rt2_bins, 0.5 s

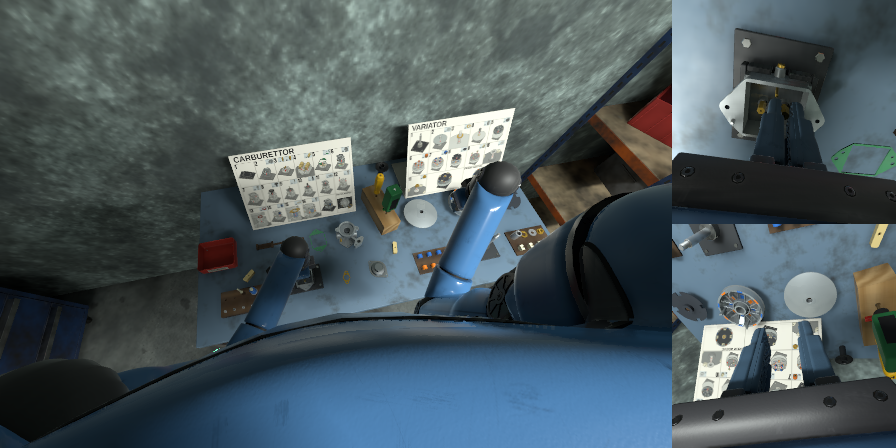R 406 -448 288, 27 -20 -94, 2 98 -20, 30. L 374 47 42, 0 1 -100, 100 1 0, 8. Base. Camera 93 -13 931, 45 -9 -89, -20 -98 0

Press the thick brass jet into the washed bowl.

0 128 128 128 128 128 128 174 127 128 123 128 128 128 255 128 128 128
